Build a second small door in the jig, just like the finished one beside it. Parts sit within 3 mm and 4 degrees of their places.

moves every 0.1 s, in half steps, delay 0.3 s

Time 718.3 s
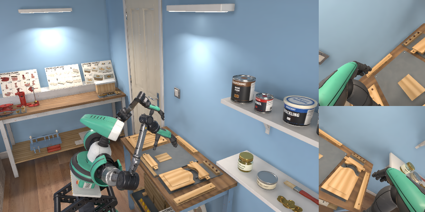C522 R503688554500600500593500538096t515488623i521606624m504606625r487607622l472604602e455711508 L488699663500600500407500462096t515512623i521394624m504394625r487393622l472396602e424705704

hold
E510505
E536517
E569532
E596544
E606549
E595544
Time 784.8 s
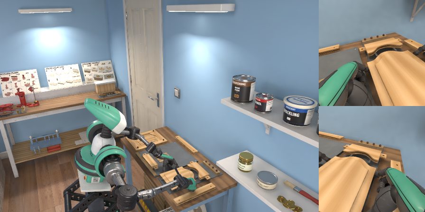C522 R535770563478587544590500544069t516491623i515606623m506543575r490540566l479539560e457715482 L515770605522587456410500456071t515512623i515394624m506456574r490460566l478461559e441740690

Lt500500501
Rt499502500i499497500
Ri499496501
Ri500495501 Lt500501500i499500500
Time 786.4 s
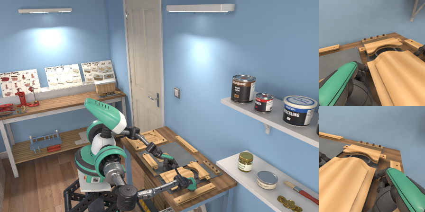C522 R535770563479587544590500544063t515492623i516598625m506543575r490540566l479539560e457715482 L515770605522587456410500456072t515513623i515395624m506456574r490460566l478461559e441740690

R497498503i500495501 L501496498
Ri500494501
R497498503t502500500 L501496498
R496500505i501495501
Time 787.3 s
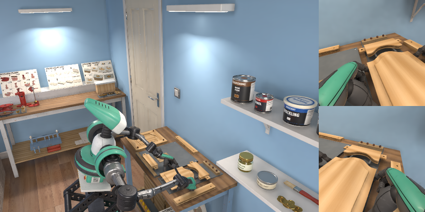C522 R535769564479587544590500544062t514493623i514596626m506543575r490540566l479539560e456715482 L515769605522587456410500456072t513512623i515394624m506456574r490460566l478461559e442740690

Ri503496501 Lt504500500i502501500
Rt504501500 Lt504499500i502502500
Rt504500500
Rt504500500 Lt505499500i502502501
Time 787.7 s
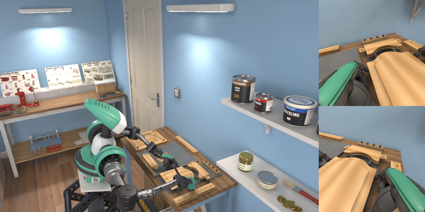C522 R535769564479587545590499544063t515492623i514595626m506543575r490540566l479539560e456715482 L515769605522587456410500456072t514512623i514394624m506456574r490460566l478461559e442740690

Ri502497501 Lt505498500i502504502
Rt503501500 Lt506498500i502506502
Ri502498501 Lt506497501
Rt503500500 Lt504497501i503506502
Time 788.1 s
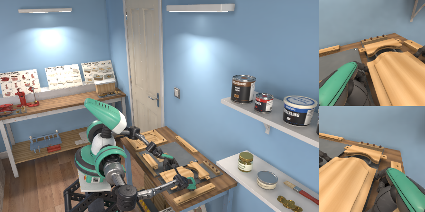C522 R535769564479587545590499544063t516491623i515595626m506543575r490540566l479539560e456715482 L515769605522587456410500455070t514511622i515397624m506456574r490460566l478461559e442740690

R496498505 Li503505502
R496496505i502499500 L501496496t505498501i502505502
R496492505t502500500i502500500 L499492496t504498501i502505502
R496488505i502501500 L499488496t503499500
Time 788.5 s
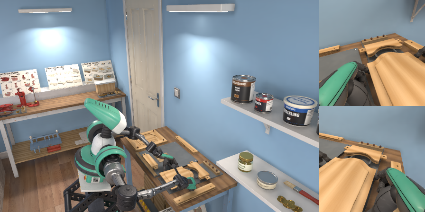C522 R535769564479587545590499544062t516492623i515594627m506543575r490540566l479539560e456715482 L515769605522587456411500455066t516510623i515401625m506456574r490460566l478461559e442740690

R496486505i502502500 L499488496i503504501
R496484505 L500486494t502499500i503503500
R498484506i503502500 L500486494498502499500t502500500i503500500
R498484506 L500486494i503496499e504490501
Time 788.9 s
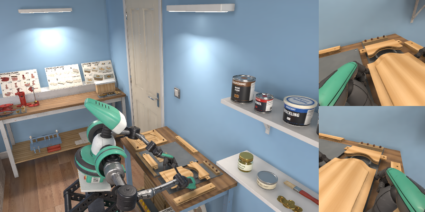C522 R535768564478587545590500544062t516492623i515595626m506543575r490540566l479539560e456715482 L515768605522587456411500455064t518509623i515403626m506456574r490460566l478461559e442739690

R498484506t504500500i503503500 L498488493t501500500i503493498
R498484506i503503499 L498488493i503492498
R496484505i502503499 L498488493i503491497
R496484505i502504499 L500486494i504491497
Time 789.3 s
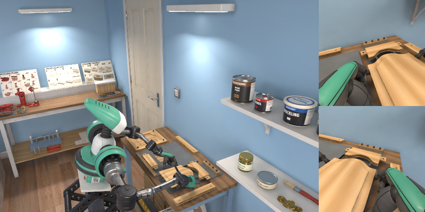C522 R535765564478587545590500544063t515492623i516596626m506543575r490540566l479539560e456715481 L515765605523587455411500455063t518509623i515405627m506456574r490460566l478461559e442738690

R496486505 L500488494i504492497
R496486505 L499490496i504492497
R496490505i502501500 L499492496
R498492506 L499492496i503494498
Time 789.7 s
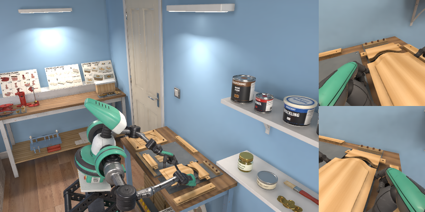C522 R535763564478587545590500544064t516492623i516599626m506543575r490540566l479539560e456714481 L515763605522587455411500455066t517508623i515398625m506456574r490460566l478461559e443737690

Ri502500500
hold
hold
Ri502500500
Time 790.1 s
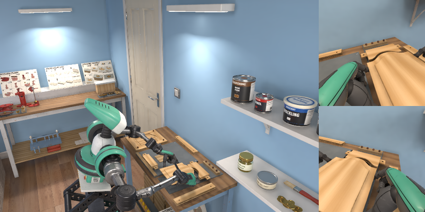C522 R535761564479587545590500544064t517492623i516600625m506543575r490540566l479539560e455714481 L515761605522587455411500455068t517508623i516393623m506456574r490460566l478461559e443736690

Ri502499500 Li503499500
hold
Ri502499501 Li502500500 B500502500
Ri502498501 B500503500
Ri502497501 Li502501500 B500505500
B501506501
Li502500500 B501508501
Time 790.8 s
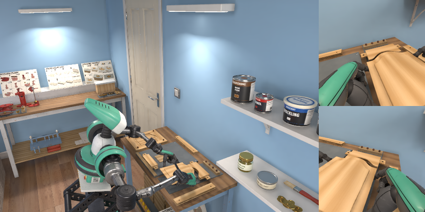C522 R535761564478587545590500544064t517492623i515599625m506543575r490540566l479539560e455714482 L515761605522587455411500455069t517508623i516393623m506456574r490460566l478461559e443736690

Ri502498501 B501509501
B500510501
Ri502497501 Li501501501 B500510501
R495496503 Li501503501 B501510500
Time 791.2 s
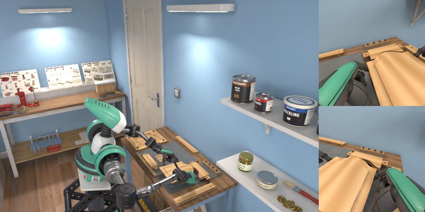C522 R534761568478587545590500544063t517492623i515597626m506543575r490540566l479539560e455714484 L514761608522587455411500455068t517508623i516394623m506456574r490460566l478461559e442736693

Li502505502 B501510500
Li502505502 B500510501
Li502505502 B500509501
Ri502499501 B501508501
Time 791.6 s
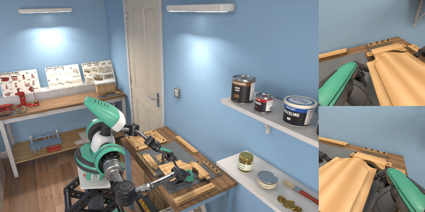C522 R532761572479587545590499544063t518492623i515597626m506543575r490540566l479539560e454714488 L513761613522587455411500455068t516509623i515395624m506456574r490460566l478461559e440736697

Li502505501 B501508501
Ri502499500 Li503504501 B500506500
Ri502499500 B500505500
R497496503500498500500i502501500
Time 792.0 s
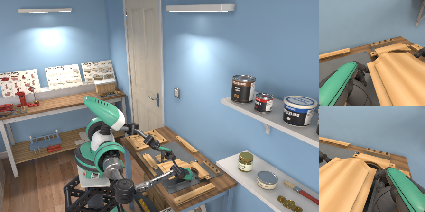C522 R531761576478587545590500544063t518492623i515597626m506543575r490540566l479539560e453714492 L511761617523587455411500454066t517509623i515399625m506456574r490460566l478461559e439736701

Ri502503500 Li503503501
R499498504 B500501500
Ri503501500 Li503504501 B500503500
Ri503502499 B500504501
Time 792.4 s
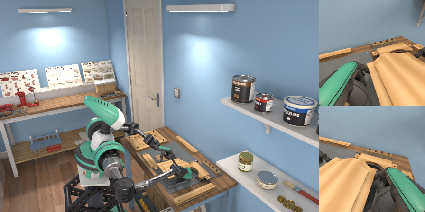C522 R530761578478587544590500545064t517492623i515598626m506543575r490540566l479539560e452714494 L511761619523587455411500454065t517509623i515400625m506456574r490460566l478461559e438736703

Ri503503499 Li503504502 B501505501
Ri503505498 Li503504502 B501506500
Ri503507498 B500507500
Ri503508497 Li503504501 B500509501
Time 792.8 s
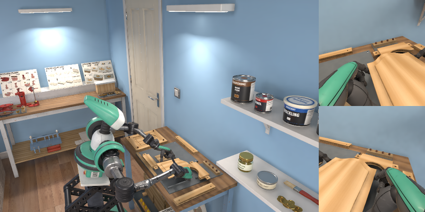C522 R530761579478587545589500545064t517492623i515598626m506543575r490540566l479539560e452714495 L510761620523587456411500454065t518509623i515402625m506456574r490460566l478461559e437736704

Ri503509497 Li503502500 B501510501
Ri503509497 Li503501500 B501510501
Ri503509497 Li503500500 B501510501
Ri502509497 B500510501
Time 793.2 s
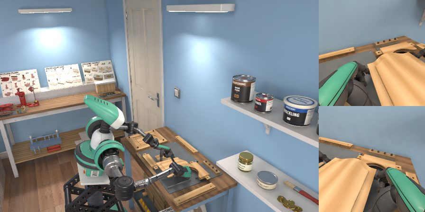C522 R529761582478587545589500545065t517492623i516600625m506543575r490540566l479539560e451714498 L509761623523587456411500454064t518509623i515403626m506456574r490460566l478461559e436736707

B500510500
B501509501
Li503502501 B501509501
B500508501
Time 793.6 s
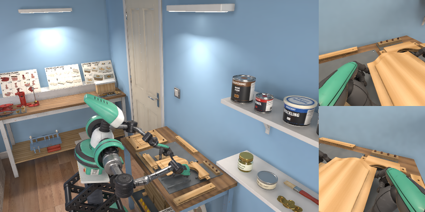C522 R528761587477587544589500545068t516492623i516607623m506543575r490540566l479539560e450714503 L508761628523587456411500454064t518508623i516402625m506456574r490460566l478461559e435736711

Ri501500500 Li503503501 B500506500
Li502503501 B500504500
Ri501499500 Li502503501
Lt502500500i502503501 B500501500
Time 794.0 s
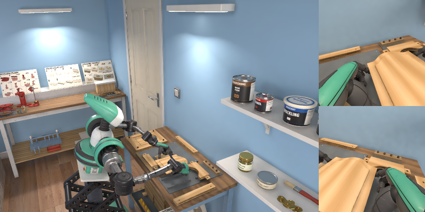C522 R527761590477587544589500546069t516492623i516610622m506543575r490540566l479539560e449714507 L507762631523587456412500453065t518508623i516401626m506456574r490460566l478461559e433736715

Ri502499500 B501501500
B501503500
Ri502499501 B500504501
Ri502498501 B500505501
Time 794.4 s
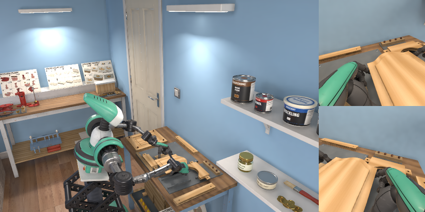C522 R526761591477587544589500546069t516491623i515607623m506543575r490540566l479539560e449714508 L506761632523587456411500453064t518508623i516402626m506456574r490460566l478461559e433736716

Ri502496502 Li501502501 B500506500
Ri502494502 B501508500
Ri501494502 Li501502500 B501509501
Ri501494502 Li502502500 B501510501
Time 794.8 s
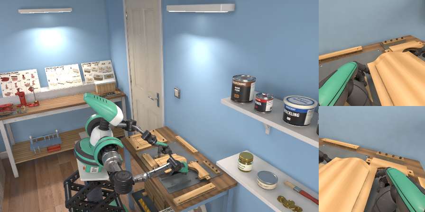C522 R526761593477587544589500546068t516491623i515605623m506543575r490540566l479539560e448714509 L506761634523587456412500453064t518509623i516402626m506456574r490460566l478461559e432736718

Li502499500 B500510501
Ri502495501 L499498496i502498500 B500510501
B500510501
Ri503496501 B501510500
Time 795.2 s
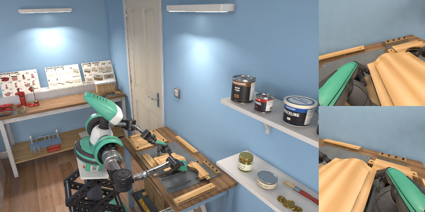C522 R525761598477587544589500546066t517491623i515601625m506543575r490540566l479539560e447714513 L504761638523587456411500453064t518509623i515403626m506456574r490460566l478461559e431736721

Li502499500 B501509501
Ri503497501 B501508501
Ri503496501 Li502498499 B500507501
B500506500
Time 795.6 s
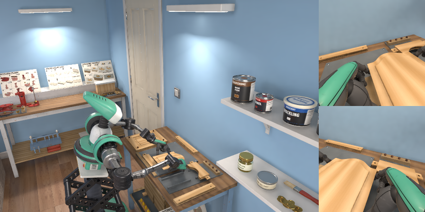C522 R523761601477587544589500546064t517491623i515598625m506543575r490540566l479539560e446714517 L503761642523587456411500453064t518508623i515402626m506456574r490460566l478461559e429736726

Li502497499 B500505500
Ri503496502 Li502498500
hold
Li502500500 B500501500
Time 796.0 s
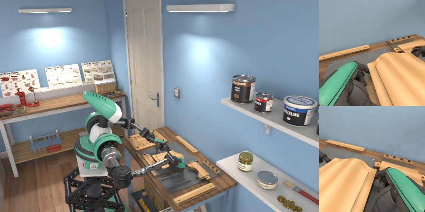C522 R522761605477587544589500546064t518491623i515597625m506543575r490540566l479539560e445714520 L502761645523587456412500453064t517508623i515402625m506456574r490460566l478461559e428736729

Ri503496501 B500503500
Li502500500 B501504500
Ri503499500 Li502500501 B501505501
Ri503500500 Lt502500500i502501501 B500507501
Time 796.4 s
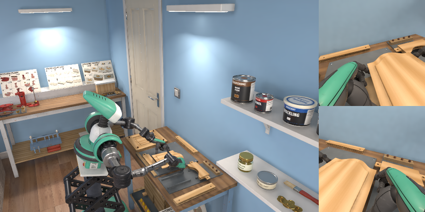C522 R522761605477587545589500546064t518491623i515597626m506543575r490540566l479539560e445714521 L502761646523587456411500453064t517508623i515401625m506456574r490460566l478461559e427736729

Ri503501500 B500508501
B501509500
B501510501
Li503500500 B500510501
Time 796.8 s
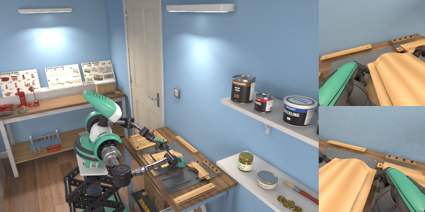C522 R521761608477587544589500546063t518492623i515597626m506543575r490540566l479539560e444714523 L501762648523587456412500453064t517508623i515402626m506456574r490460566l478461559e427736732

B500510501
B501510501
B501510501
B501509500
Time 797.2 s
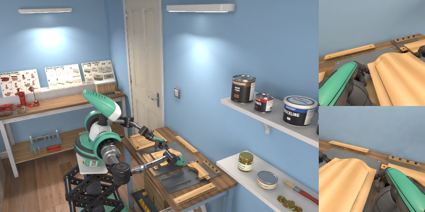C522 R520761613477587544589500546064t518492623i516598626m506543575r490540566l479539560e443714527 L499761653523587456412500453064t516508623i516402626m506456574r490460566l478461559e425736736

B500508500
Li502501501 B500507501
B500506501
B501504500
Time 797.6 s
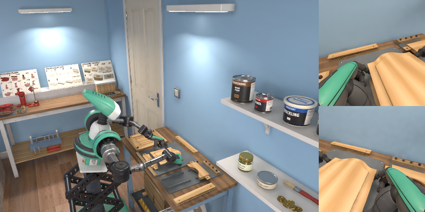C522 R519761617477587544589500546064t518492623i516598626m506543575r490540566l479539560e442714531 L498761657524587456412500453064t516508623i516402626m506456574r490460566l478461559e423736740

Ri503500500 Li502502500 B500502500
Li502501500
B500502500
B501504500
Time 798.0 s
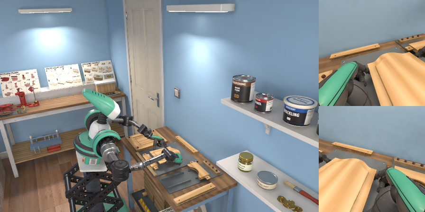C522 R518761619477587544589500546064t518492623i516598626m506543575r490540566l479539560e441714534 L497761659524587456412500452065t516508623i516401626m506456574r490460566l478461559e422736742

Ri502499501 B501506501
Ri502498501 Li501500500 B500507501
B500508500
Li501501500 B501509500
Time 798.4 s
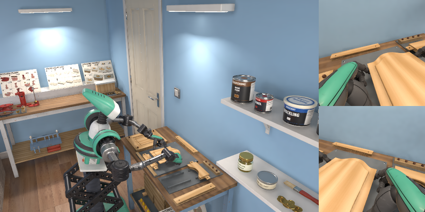C522 R517761620477587544589500546064t518492623i516598625m506543575r490540566l479539560e441714535 L497761660524587456412500452064t516508623i516402626m506456574r490460566l478461559e422736743

B501510501
B500510501
Li502501501 B500509501
Li502502501 B501507501
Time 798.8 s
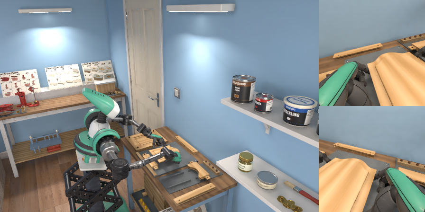C522 R516761624477587544588500547064t518492623i516598626m506543575r490540566l479539560e440714538 L495761664524587456412500452064t516508623i515403625m506456574r490460566l478461559e421736746

B501506500
Ri502499500
B500502500
hold
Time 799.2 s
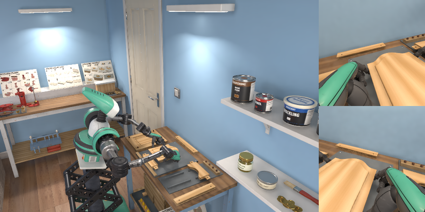C522 R515761628477587544588500547064t518492623i515598626m506543575r490540566l479539560e439714542 L494761668524587456412500452064t516508623i515403626m506456574r490460566l478461559e419736750

Li503501501
hold
Ri502499501
Ri502498501
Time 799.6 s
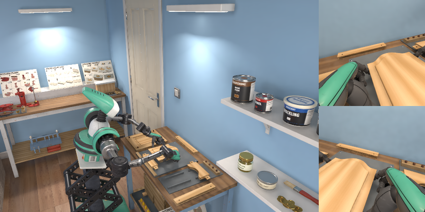C522 R515761628477587544588500547064t518492623i515597625m506543575r490540566l479539560e438714543 L494761668524587456412500452064t517509623i515403626m506456574r490460566l478461559e419736751

Li502501500
Li502500500
Ri503498501 Li502499500
Li502499500
hold
hold
Ri503499500 Li502499500
hold
Ri503500500
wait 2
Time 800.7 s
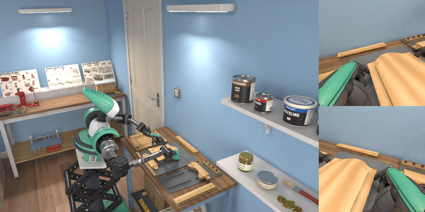C522 R515761628477587544588500547064t518492623i515597626m506543575r490540566l479539560e438714543 L494761668524587456412500452064t516508623i515402626m506456574r490460566l478461559e419736751

Ri502499501
Ri502498501 Li502499500
hold
hold
hold
Ri503499500
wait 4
Ri502499501
Ri502498501
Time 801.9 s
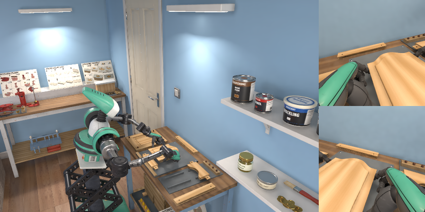C522 R515761628477587544588500547064t518492623i516598626m506543575r490540566l479539560e438714543 L494761668524587456412500452065t516508623i515401625m506456574r490460566l478461559e419736751

Li502499500
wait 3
R498500506 L501500498
R498502506 L503502499i502499499
R500504506 L506506500
R504506508 L506508500i502498499
R504508508 L506508500i502499500
R502510507 L506508500i502501501
R500510506 L504510499i502502501
